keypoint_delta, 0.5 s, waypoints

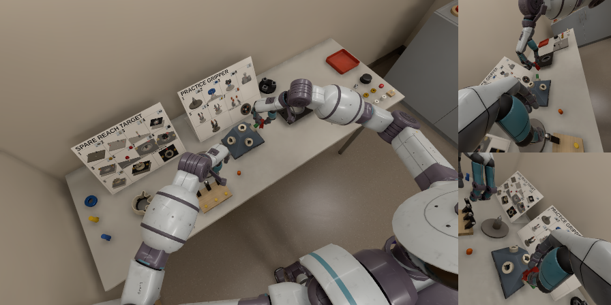R 127 937 630, -2 100 3, -93 -3 36, 8, tips 22 42 153, 33 68 154, 9 73 154. L -64 918 394, 0 100 0, -40 0 -92, 45, tips 21 -25 153, 33 -90 155, 9 -91 155. Base. Camera 1142, -3 90 44, 100 3 0

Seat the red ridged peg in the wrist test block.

R413516527486500514500499501t502521493i498490496m499489495 L500500500498500496502500504t500500500i500500500m500500500 B500500500
